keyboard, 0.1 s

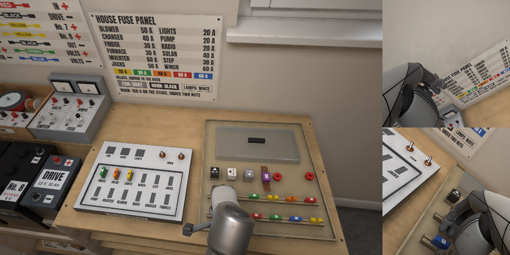R 56 663 243, 0 100 0, 9 0 100, 27, tips 15 29 134, 26 72 135, 7 72 136, -11 43 71. L -246 92 437, 0 100 0, -2 0 -100, 104, tips 9 10 133, 25 -112 135, 7 -113 135, -11 -113 131. Base. Camera 711, -2 76 65, 100 3 0

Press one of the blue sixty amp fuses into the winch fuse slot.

R> f2
